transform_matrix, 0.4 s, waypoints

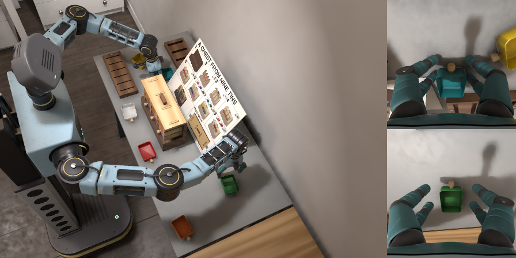R 611 -303 70, -1 -7 -100, 99 -12 0, 71, tips 19 -44 131, 19 43 131, -19 43 131, -19 -43 131. L 529 285 21, 14 -1 -99, 11 99 1, 43, tips 19 30 131, 19 -29 131, -19 -35 132, -19 35 132. Base. Camera 151 -723 1352, 27 43 -86, 91 -41 8
right matrix: 0.125 0.992 -0.006 0.611 0.990 -0.125 -0.065 -0.303 -0.066 0.002 -0.998 0.070; gripper: 0.071; thumb: 0.019 -0.044 0.131; index: 0.019 0.043 0.131; middle: -0.019 0.043 0.131; ring: -0.019 -0.043 0.131
left matrix: -0.984 0.113 0.141 0.529 0.112 0.994 -0.010 0.285 -0.141 0.006 -0.990 0.021; gripper: 0.043; thumb: 0.019 0.030 0.131; index: 0.019 -0.029 0.131; middle: -0.019 -0.035 0.132; ring: -0.019 0.035 0.132
base: 0.000 0.000 0.000

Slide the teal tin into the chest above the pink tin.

right matrix: 0.125 0.992 -0.006 0.611 0.990 -0.125 -0.066 -0.303 -0.066 0.002 -0.998 0.070; ring: -0.019 -0.044 0.131
left matrix: -0.984 0.112 0.140 0.530 0.112 0.994 -0.010 0.286 -0.140 0.005 -0.990 0.051; gripper: 0.045; thumb: 0.019 0.031 0.131; index: 0.019 -0.031 0.131; middle: -0.019 -0.024 0.131; ring: -0.019 0.024 0.131
